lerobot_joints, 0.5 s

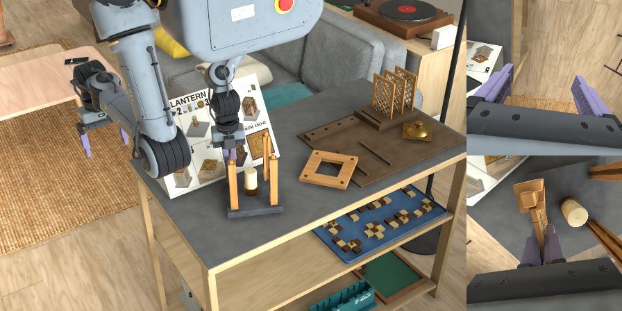R joints 56 11 -127 94 -48 -37 13, 212 -59 976, 1 0 -100, -38 -93 0, 10. L joints -27 -2 6 127 4 -100 -10, 275 280 1131, 0 0 -100, 0 100 0, 94. Torso joints 783. Base. Camera -991 533 1966, 72 -36 -59, -48 -87 -5
{"right_j1.pos": 55.8, "right_j2.pos": 10.9, "right_j3.pos": -127.2, "right_j4.pos": 94.2, "right_j5.pos": -47.8, "right_j6.pos": -37.0, "right_j7.pos": 12.9, "right_grip.pos": 10, "left_j1.pos": -26.6, "left_j2.pos": -2.0, "left_j3.pos": 5.6, "left_j4.pos": 126.6, "left_j5.pos": 4.1, "left_j6.pos": -99.9, "left_j7.pos": -10.0, "left_grip.pos": 100, "t1.pos": 782.6, "forward.pos": 0.0, "left.pos": 0.0, "turn_left.pos": 0.0}

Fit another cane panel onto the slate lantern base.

{"right_j1.pos": 55.8, "right_j2.pos": 10.8, "right_j3.pos": -127.2, "right_j4.pos": 94.1, "right_j5.pos": -47.7, "right_j6.pos": -36.9, "right_j7.pos": 12.9, "right_grip.pos": 28, "left_j1.pos": -26.6, "left_j2.pos": -2.0, "left_j3.pos": 5.6, "left_j4.pos": 126.6, "left_j5.pos": 4.1, "left_j6.pos": -99.9, "left_j7.pos": -10.0, "left_grip.pos": 100, "t1.pos": 782.6, "forward.pos": 0.1, "left.pos": 0.0, "turn_left.pos": 0.0}
